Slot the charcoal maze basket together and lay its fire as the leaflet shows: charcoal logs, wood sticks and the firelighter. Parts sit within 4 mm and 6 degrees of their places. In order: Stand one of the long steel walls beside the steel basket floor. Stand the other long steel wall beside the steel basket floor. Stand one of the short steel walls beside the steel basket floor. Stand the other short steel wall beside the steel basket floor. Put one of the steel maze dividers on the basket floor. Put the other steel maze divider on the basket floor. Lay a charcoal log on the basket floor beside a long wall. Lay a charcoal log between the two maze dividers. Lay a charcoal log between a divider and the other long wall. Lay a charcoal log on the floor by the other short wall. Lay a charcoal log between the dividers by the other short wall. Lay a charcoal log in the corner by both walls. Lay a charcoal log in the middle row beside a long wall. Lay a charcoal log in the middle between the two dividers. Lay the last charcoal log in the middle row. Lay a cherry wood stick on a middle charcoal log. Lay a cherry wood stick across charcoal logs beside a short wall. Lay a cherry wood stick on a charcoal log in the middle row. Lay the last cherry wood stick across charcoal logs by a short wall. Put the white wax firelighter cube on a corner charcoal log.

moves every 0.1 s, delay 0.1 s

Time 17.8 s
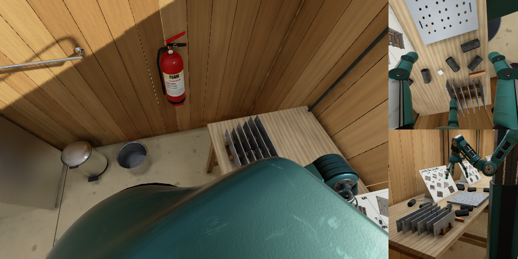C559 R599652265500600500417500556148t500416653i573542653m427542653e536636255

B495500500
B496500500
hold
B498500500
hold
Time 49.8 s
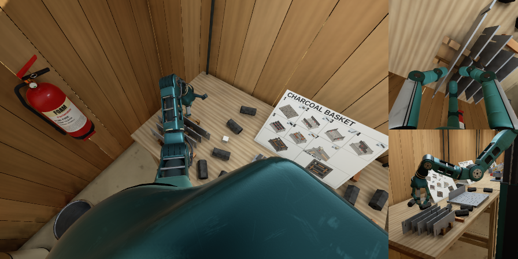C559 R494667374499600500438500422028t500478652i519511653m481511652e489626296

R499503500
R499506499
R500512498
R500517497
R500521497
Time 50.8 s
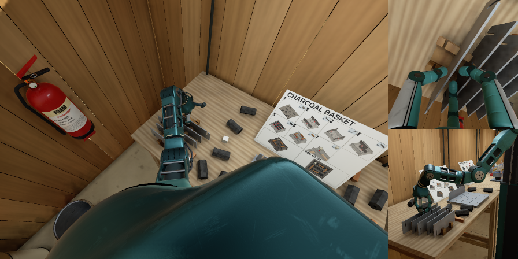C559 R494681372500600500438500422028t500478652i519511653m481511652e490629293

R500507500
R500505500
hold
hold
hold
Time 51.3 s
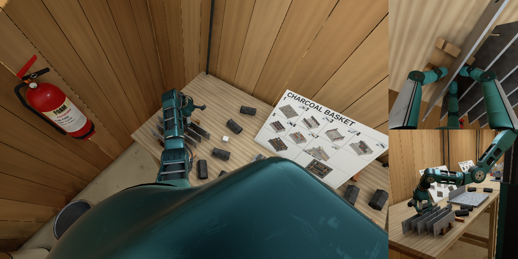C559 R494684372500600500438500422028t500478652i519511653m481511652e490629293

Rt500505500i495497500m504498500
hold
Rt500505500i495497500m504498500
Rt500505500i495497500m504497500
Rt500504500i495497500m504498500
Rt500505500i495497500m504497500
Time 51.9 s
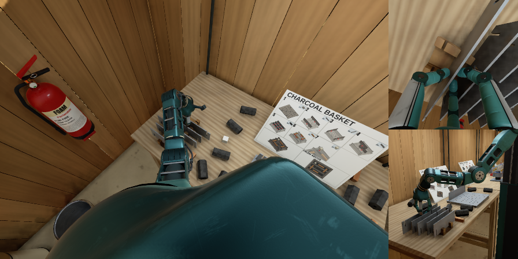C559 R493684372500600500438500422015t500485652i513508653m486508653e490629293

Rt500505500i495497500m505497500
Rt500505500i495497499m505497500
Rt500499500i499499499m505497500
Rm506497499
Rt500503499i497498499m502499499
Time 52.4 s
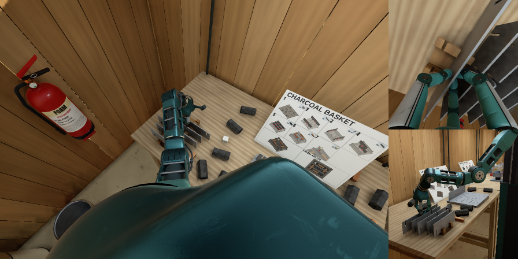C559 R493684372500600500438500422006t500487653i509505653m491505653e490629293

Rt500513494i487492492m512493492
Rt500521489i477487484m521488484
Rt500526484i472484477m528484476
Rm526485478
Ri474485479
hold
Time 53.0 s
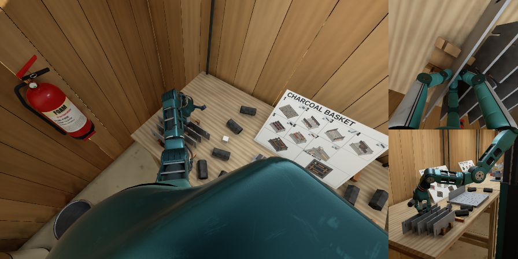C559 R494684372500600500438500422000t500489653i506503651m494503651e490629293

hold
R500497500
R500495500
R500492500
R500488500
R500485500
R500481500
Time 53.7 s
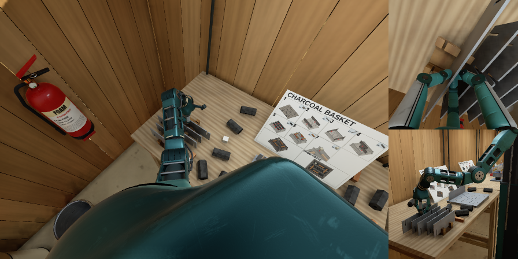C559 R494682372500600500438500422000t500489653i506503651m494503651e490629292

R500479500
R500477500
R500474500
R500471500
R500470499i474485478
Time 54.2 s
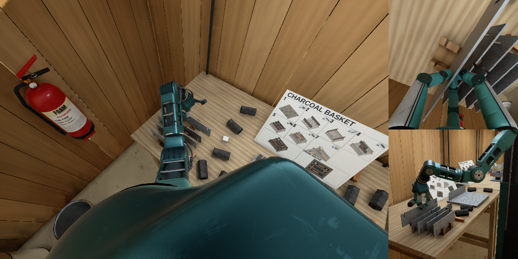C559 R494671372500600500438500422000t500489653i506503651m494503651e489627294

R500472499
R500475500
R500481499
R499488499
R499492499
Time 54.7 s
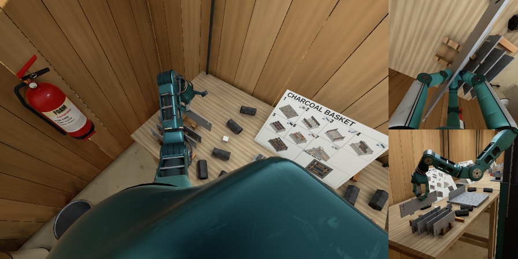C559 R494660372500600500438500422000t500489653i505503651m494503651e489625296

hold
hold
hold
hold
B495500500
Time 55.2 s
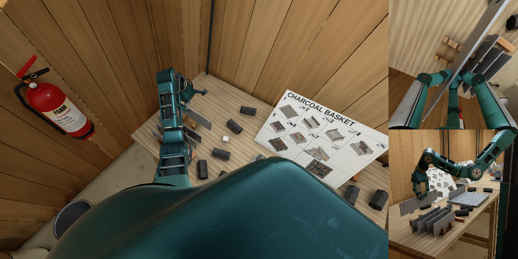C559 R493659372500600500438500422000t500489653i505503651m494503651e489625297

B485500500
B474500500
B464500500
B455500500
B447500500
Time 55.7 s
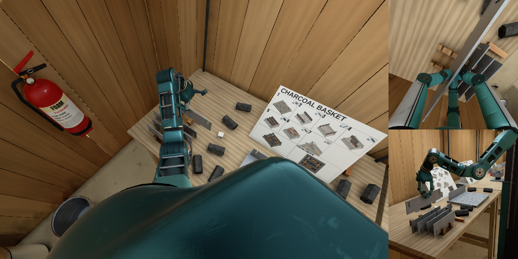C559 R493659372500600499438500422000t500489653i505503651m494503651e489625296

B440500501
B435500501
B432500501
B430500500
B430500500
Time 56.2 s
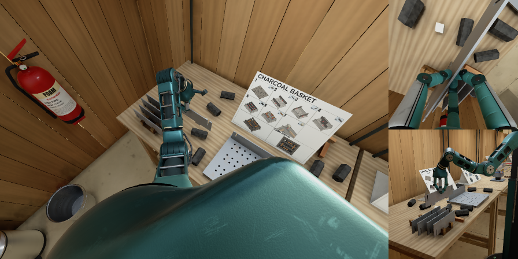C559 R493659372500600500438500422000t500489653i505503651m494503651e489625297

B431500500
B435500500
B441500500
B447500501
B455500501
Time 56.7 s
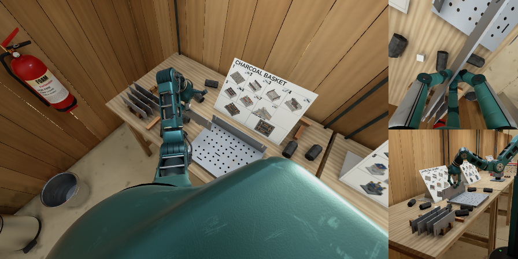C559 R493659372500600500438500422000t500489653i505503651m494503651e489625297

B464500500
B474500500
B485500500
hold
hold
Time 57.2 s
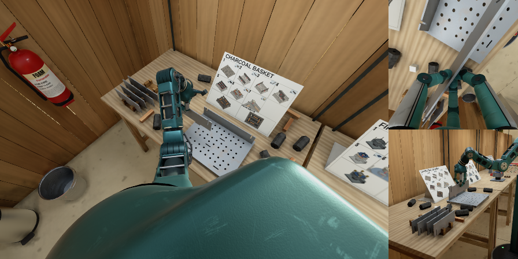C559 R493659372500600500438500422000t500489653i505503651m494503651e488625298

hold
hold
hold
hold
hold
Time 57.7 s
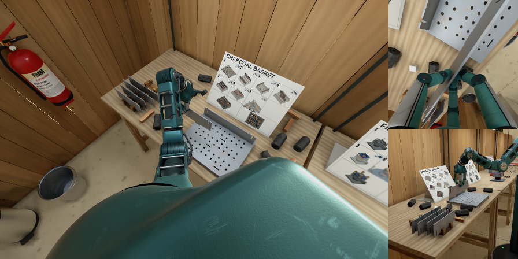C559 R493659372500600500438500422000t500489653i505503651m494503651e489625297

hold
hold
R501498497
R503498492
R506499485
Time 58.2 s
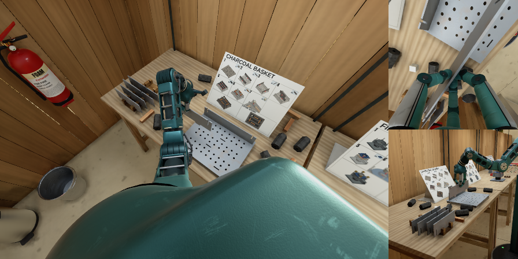C559 R494659371500600500438500422000t500489653i505503651m494503651e489626296

R508500480
R510502473
R512503469501500499500
R514504465
R516504464
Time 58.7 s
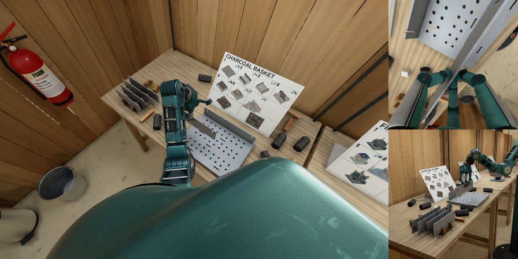C559 R499661357501600501438501422000t500489653i505503651m494503651e492635284

R516504463
R516504463500500499500
R515503464
R514504464
R515505465
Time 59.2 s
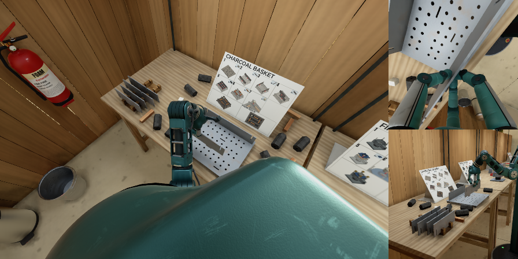C559 R507664338502600501438502422000t500489653i505503651m494503651e495643268

R515508466500500499500
R513513472
R511519477
R508520484
R506517488
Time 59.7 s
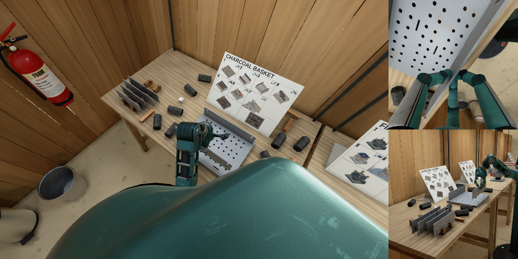C559 R513673325502600501438502422000t500489653i505503651m494503651e497647252

R504511492
R502507495
hold
R500499499
hold
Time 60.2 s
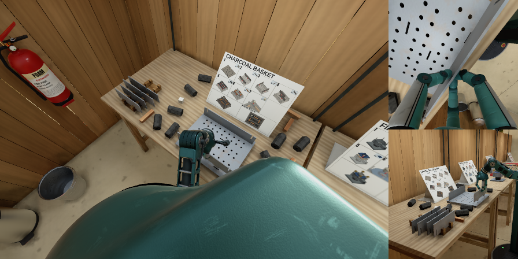C559 R515677322502600501438502422000t500489653i505503651m494503651e496647248

hold
R500499499
R501501499501501500500
R501503498
R500504498
R500503498
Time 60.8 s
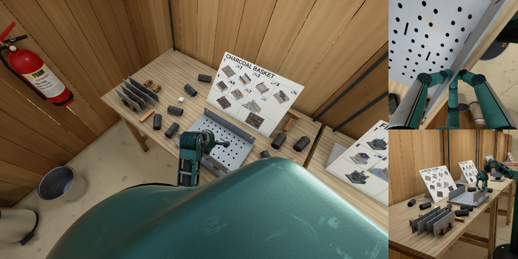C559 R515679322502600502437503422000t500489653i505503651m494503651e496647246

R500502499
hold
hold
hold
R499498499
R499499499
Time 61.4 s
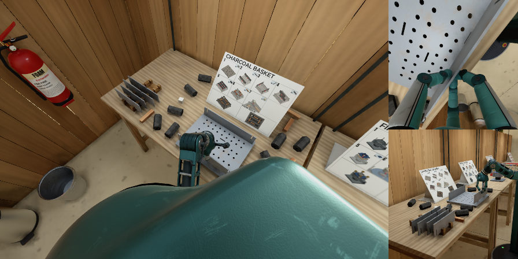C559 R515680322502600502437503422000t500489653i505503651m494503651e496647246

R500500500
R500501500
R500501500
R500501499
R500500499
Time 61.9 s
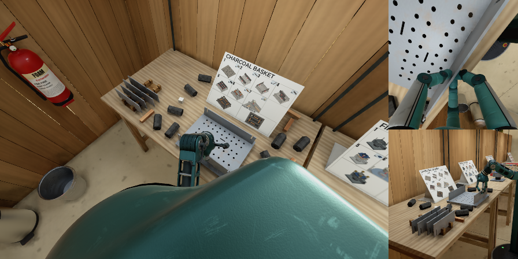C559 R515682322502600502437503422000t500489653i505503651m494503651e496648245

hold
hold
R500498499
R500499500
R500501500
R500502500
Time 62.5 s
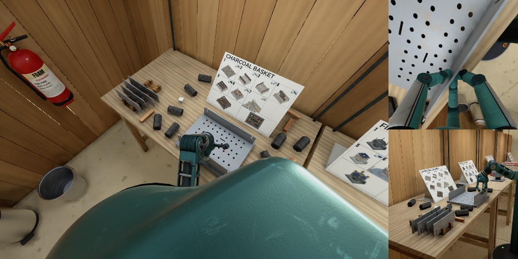C559 R515683322502600502437503422000t500489653i505503651m494503651e496648245

R500502499
R499502499
R499503499
R500504499
hold
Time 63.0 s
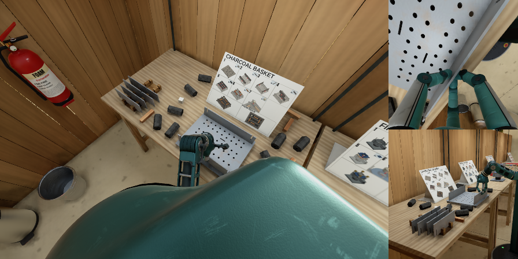C559 R515683322503600503437504422000t500489653i505503651m495503651e496648245

hold
Rt500519489i480488485m520489485
R499502499t500507497i493496496m507496496
Rt500499500i501500500m499500500
R500502499t500499500
Rt500499500i501501500m499501500
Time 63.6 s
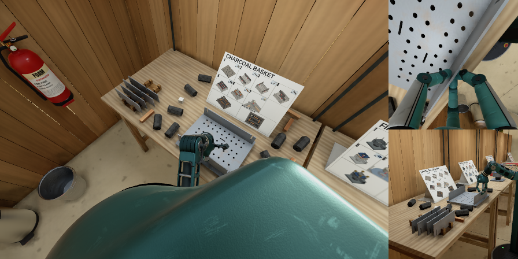C559 R515683322503600503437504422003t500487653i507504652m493504652e496648245

Rt500499499i501501499m499501499
Rt500495499i506503500m495503500
Rt500489499i511506501m490506501
Rt500491499m490506501
R500499500t500497500i507504501
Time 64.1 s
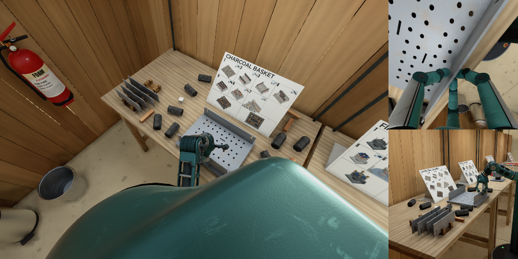C559 R515684322502600502437503422019t500478652i514508652m486508652e496648244

R500496500
R500491500m498501500
R500483501
R500477504
R501476512
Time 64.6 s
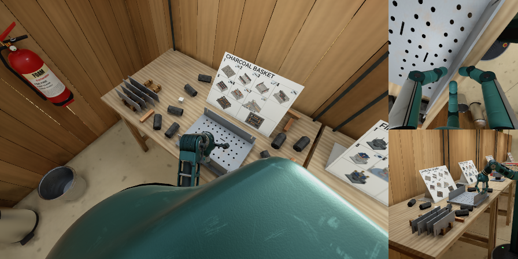C559 R515679322502600502437503422028t500478652i519511653m481511652e496647247

R503478521500501500500
R505483531499503501500
R507489539499504501500
R508493544499504501500
R509495545500504500500
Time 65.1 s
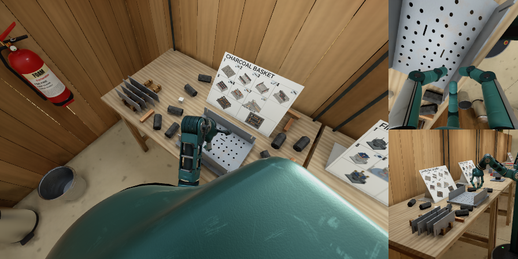C559 R517670336501600501434502425028t500478652i519511653m481511652e499643267

R508496546500504500500
R507497546500504501500
R507496545500504501500
R507496542500504500500
R506497537501503500500
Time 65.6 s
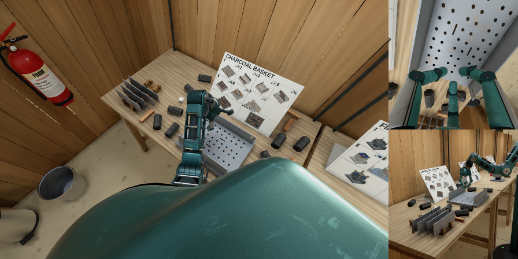C559 R521668360500600499429500430028t500478652i519511653m481511652e502632289

R505498530501502500500
R503498520501502500500
R502498512
hold
R500500501
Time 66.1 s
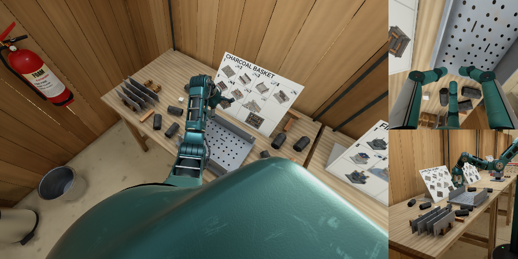C559 R524667372500600500426500433028t500478652i519511653m481511652e503625297

hold
hold
B500500505
B500500519
R499500500 B500500537
R498500500 B500500549
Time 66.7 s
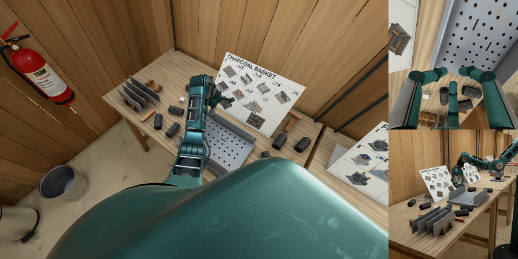C559 R523667372500600500426500433028t500478652i519511653m481511652e501625296

B500500548
B500500535
B501500516
R502500500 B506500503
B515500498
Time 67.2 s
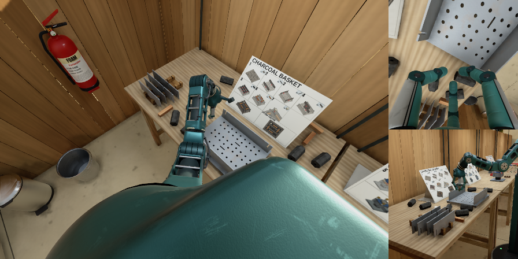C559 R523667372500600500426500433028t500478652i519511653m481511652e503625297

B525500498
B535500499
B545500500
B553500500
B559500500
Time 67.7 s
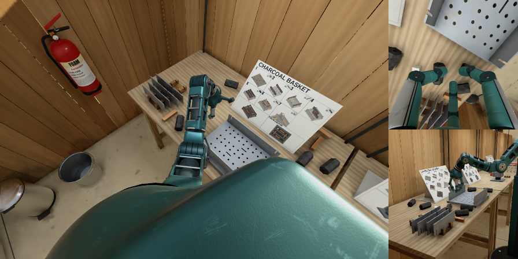C559 R523667372500600500426500433028t500478652i519511653m481511652e500625299

B564500500
B568500500
B571500500
R499500501 B571500500
B570500500
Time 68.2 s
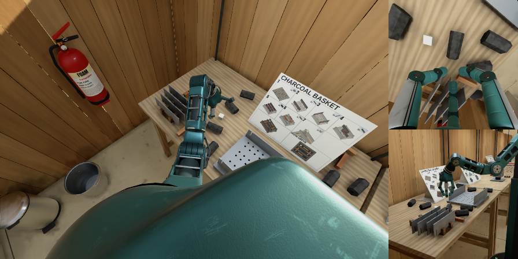C559 R523667372500600500426500433028t500478652i519511653m481511652e500625299

B567500500
B563500500
B557500500
B550500500
B542500500
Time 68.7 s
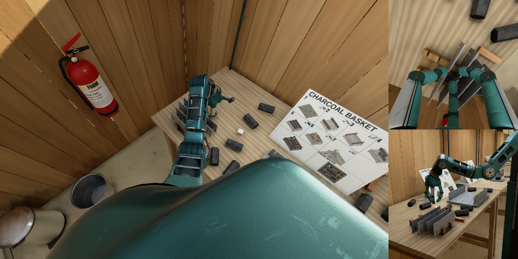C559 R524667372500600500426500433028t500478652i519511653m481511652e501625298

B533500500
B522500500
B512500500
hold
hold
